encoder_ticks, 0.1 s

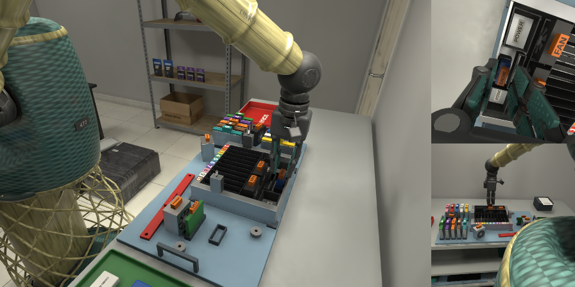R joints 136 3 25 88 -23 -54 -48, 808 -38 988, -2 0 -100, -98 19 2, 26. Torso joints 581. Base. Camera 784 -605 1372, -22 83 -51, 97 25 -1
3592,2083,2328,3051,1783,1430,1500,26,581,0,0,2048

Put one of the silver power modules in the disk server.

3616,2091,2333,3053,1789,1406,1495,28,581,0,0,2048
